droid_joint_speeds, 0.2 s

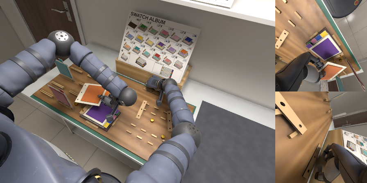R joints 65 14 -78 46 99 -33 -89, 730 -39 29, 58 0 -82, -1 100 0, 18, tips 17 24 106, 17 70 107, 6 44 75, -10 41 66, -22 39 60. L joints 95 5 -118 99 81 -105 6, 432 131 141, 8 98 -18, -21 19 96, 1, tips 15 -38 124, 23 -54 125, 7 -54 125, -10 -42 56, -22 -41 51. Torso joints 705. Base. Camera 92 -241 748, 58 29 -76, 48 -87 3

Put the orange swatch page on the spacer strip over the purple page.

[-0.05, -0.04, 0.06, -0.07, -0.02, 0.00, -0.07, 0.81, 0.000, 0.000, 0.000, 0.000, 0.000, 0.000, 0.000, 0.000, 0.000, 0.000, 0.000, 0.000, 0.000, 0.000, 0.000, -0.62, -0.48, 0.08, -0.30, -0.24, -0.50, -0.44, 1.00, -0.003, -0.005, -0.003, 0.000, 0.000, 0.000, 0.000, 0.000, 0.000, 0.001, -0.008, -0.007, 0.000, 0.000, 0.000, 0.024, 0.000, 0.000, 0.00]
